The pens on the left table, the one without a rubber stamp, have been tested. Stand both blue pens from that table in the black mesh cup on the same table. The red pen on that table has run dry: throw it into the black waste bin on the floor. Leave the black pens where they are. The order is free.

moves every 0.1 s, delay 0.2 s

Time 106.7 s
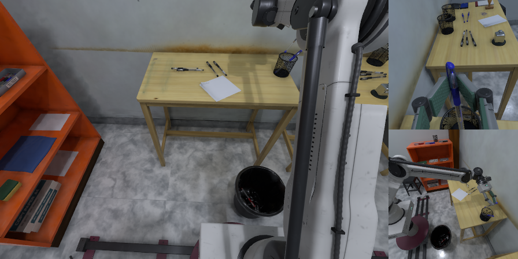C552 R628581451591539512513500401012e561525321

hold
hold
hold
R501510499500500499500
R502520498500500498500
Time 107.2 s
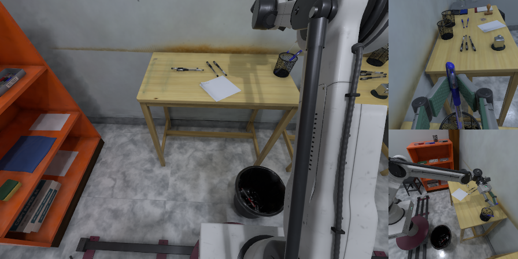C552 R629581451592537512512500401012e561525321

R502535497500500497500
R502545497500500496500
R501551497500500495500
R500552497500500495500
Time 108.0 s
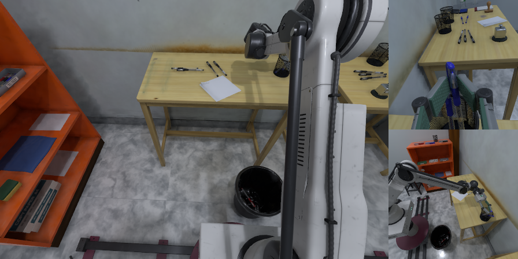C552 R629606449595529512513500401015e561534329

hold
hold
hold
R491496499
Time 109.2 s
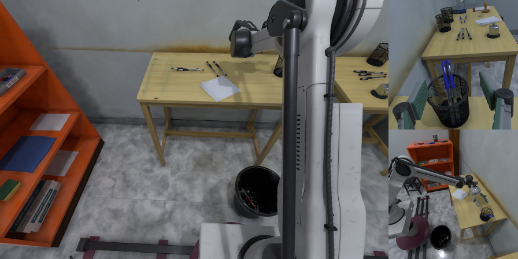C552 R607597445595529512513500401088e552527324

hold
hold
hold
hold
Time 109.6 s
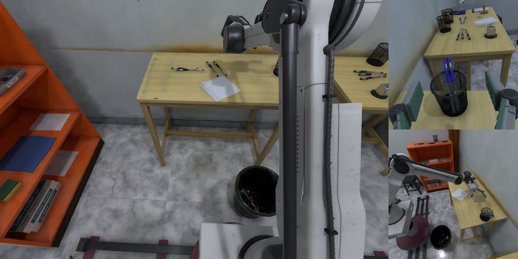C552 R602594445595529512513500401088e549526322

hold
hold
hold
hold
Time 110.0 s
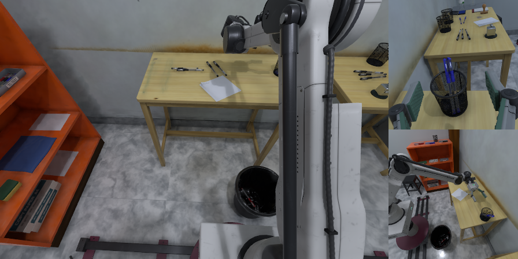C552 R602594445595529512513500401088e549526322

hold
hold
hold
hold
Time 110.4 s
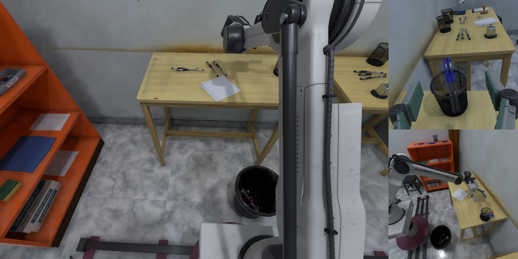C552 R602594445595529512513500401088e549526322

done
